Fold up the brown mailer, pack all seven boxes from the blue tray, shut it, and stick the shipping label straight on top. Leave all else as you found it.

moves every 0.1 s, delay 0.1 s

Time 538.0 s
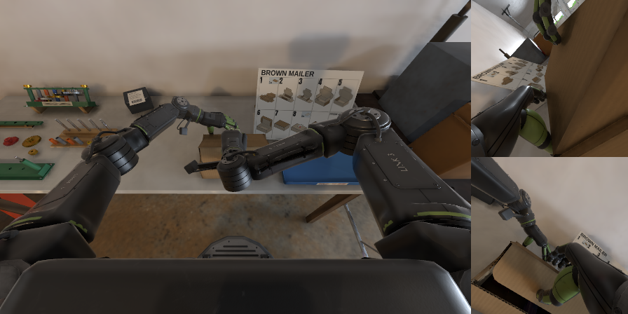C555 R494610336499592540498460592060t515509625i521584625m504584625r487585621l473587609e569564312 L487634373533594506406533502096t515512623i521394624m504394625r488393621l472395602e423580306 E500555

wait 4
Rt501505499
hold
hold
Rt501504500
Li502499500
hold
Rt501504501
hold
hold
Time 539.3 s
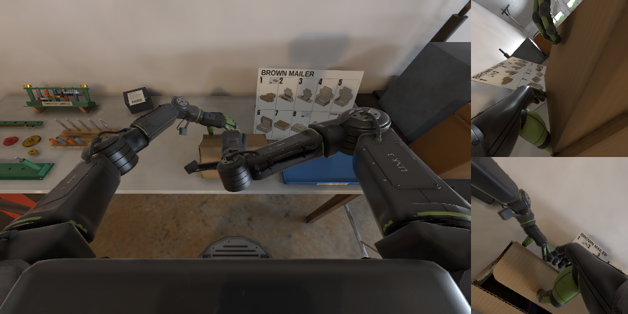C555 R494610336499592540498460592060t515510624i521584625m504584625r487585621l473587609e569564312 L487634373533594506406533502096t515512623i521394624m504394625r488393621l472395602e423580306 E500555

hold
Rt501503500
hold
hold
hold
hold
hold
hold
Rt501503500
Rt501502500 Li502499500
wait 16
Rt500502500
Rt500502501
hold
hold
hold
hold
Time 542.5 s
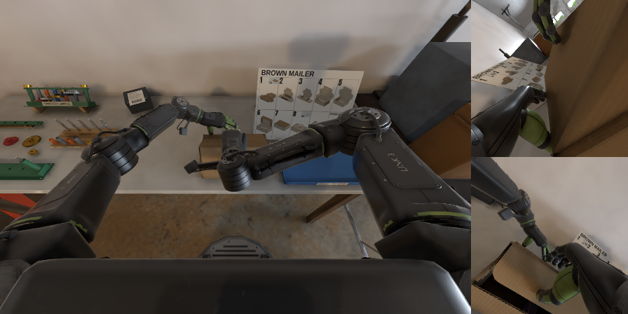C555 R494610336499592540498460592060t515509625i521584625m504584625r487585621l473587609e569564312 L487634373533594506406533502096t515512623i521394624m504394625r488393621l472395602e423580306 E500555

R501503501t500503499
R501506502
R501507501
R501507500502501500500e498501500
R501507499503500500500
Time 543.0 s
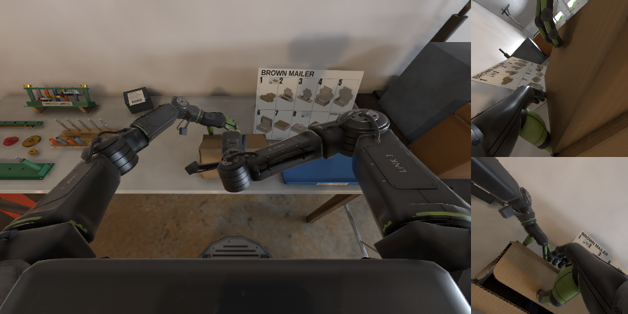C555 R494612336499592540498460592060t515509624i521584625m504584625r487585621l473587609e568566312 L487634373533594506406533502096t515512623i521394624m504394625r488393621l472395602e423580306 E500555

R501507499504500500500
R501507498504501500500
R501506498505501500500
R501506498505500500500
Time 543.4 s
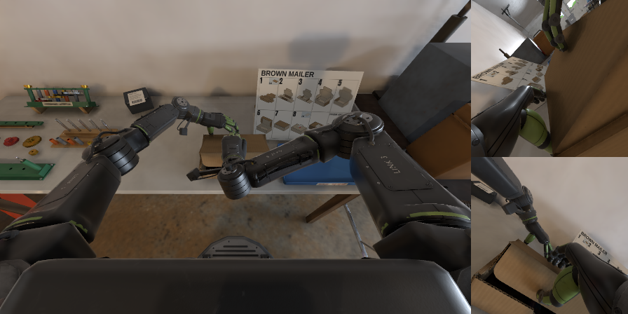C555 R494616335499590545499455590060t515509624i521584625m504584625r487585621l473587609e567568312 L487634373533594506406533502096t515512623i521394624m504394625r488393621l472395602e423580306 E500555

R500506498505500500500t501503501
R501505499505500500500
R501504499504500500500
hold
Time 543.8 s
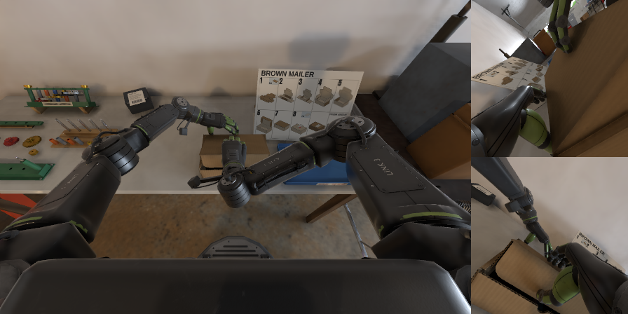C555 R494618334499586550498450586060t515509625i521584625m504585625r487585621l473587609e566571311 L487634373533594506406533502096t515512623i521394624m504394625r488393621l472395602e423580306 E500555

hold
hold
Li501499500
hold
hold
hold
Rt500503499
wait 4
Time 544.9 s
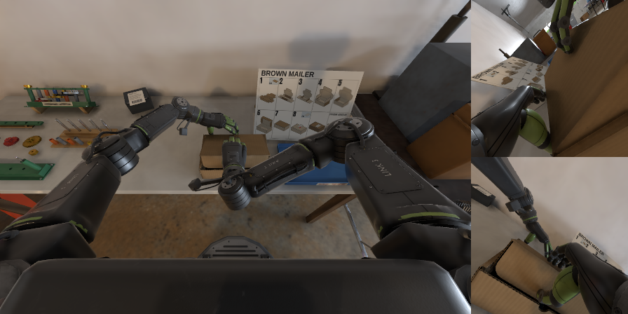C555 R494618334499586551498449586060t515509624i521585625m504585625r487585621l473587609e565571311 L487634373533594506406533502096t515512623i521395624m504394625r488393621l472395602e423580306 E500555

hold
hold
Rt501503501 Li502499499
hold
hold
Li502497499
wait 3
Li502500500
Li502501500
Li502503501
Li502503501
Li502504501
Li501504501
Li501505501
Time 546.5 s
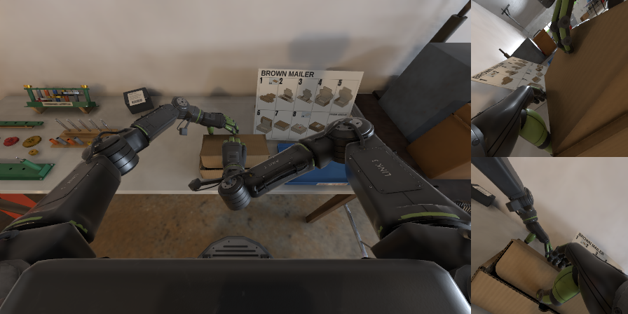C555 R494618334499586551498449586060t515509625i521585625m504585625r487585621l473587609e565571311 L487634373533594506406533502096t515512623i521401625m504394625r488393621l472395602e423580306 E500555

Li501505502
Li501505502
Rt500503499 Li501506501
Li501505501
Li501505501
Li501505501
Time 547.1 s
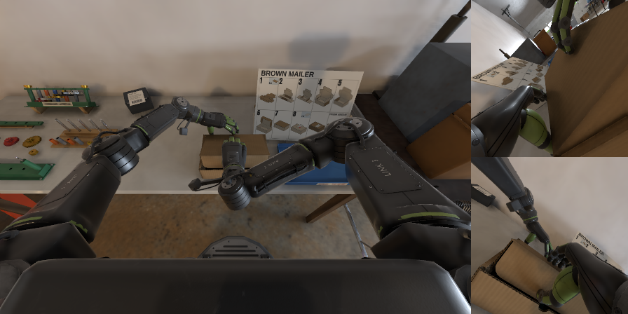C555 R494618334499586551498449586061t515509624i521585625m504585625r487585621l473587609e565571311 L488634373533594506406533502096t515512623i521406627m504394625r488393621l472395602e423580306 E500555

hold
Li501503501
R501499499498500500500t500503501 Li501501501
R501499498496500500500
R501499499494501500500i500499501m500499500 Li501498499
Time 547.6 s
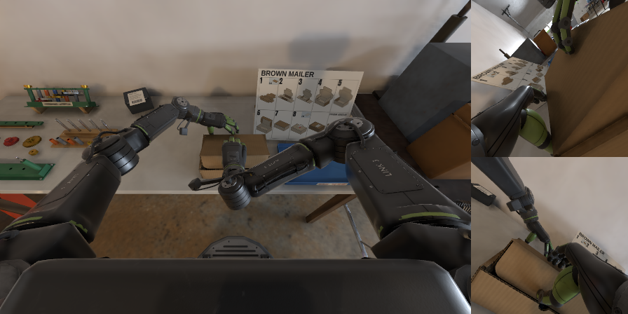C555 R494618334499588548498452587062t515509624i521585625m504586625r487585621l473587609e566571311 L488634373533594506406533502096t515512623i521406627m504394625r488393621l472395602e423580306 E500555

R501501499493501500500 Li502497499
R501502498492500500500i500497500m500498500 Li502495498
R501503497490500500500t500506500i500498500m500499500r500496500l500496500e505496500 Li501497499
R500503497489500500500t500508500i500497500m500498500 Li501498500
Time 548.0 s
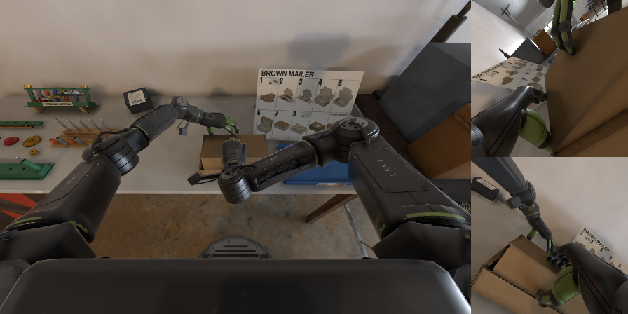C555 R494619333499593537499463593060t515510625i521585626m504586625r487584621l473585609e568570311 L487635373533594506406533502096t515512623i521404626m504394625r488393621l472395602e423580306 E500555

R500503496488500500500i500497500
R501504496486499500500t500505500i500496500m500496500r500498500l500498500 Li501500500
R501504496485499499500 Li501498499
R500504497486500499500i500496500r500504500l500505500
